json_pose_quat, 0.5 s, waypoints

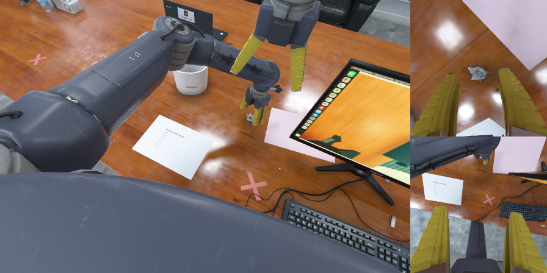R 447 0 419, 0 0 -100, -7 -100 0, 110. L 639 -8 37, -1 0 -100, -69 -72 0, 80. Camera 84 22 718, 48 17 -86, 33 -94 0
{"right": {"position": [0.447, 0.000, 0.419], "rotation": [0.000, -0.999, 0.034, 0.000], "gripper": 0.110}, "left": {"position": [0.639, -0.008, 0.037], "rotation": [0.000, -0.927, 0.374, 0.003], "gripper": 0.080}}

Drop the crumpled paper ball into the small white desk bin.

{"left": {"position": [0.638, -0.008, 0.013], "rotation": [-0.002, -0.928, 0.373, 0.000], "gripper": 0.040}}
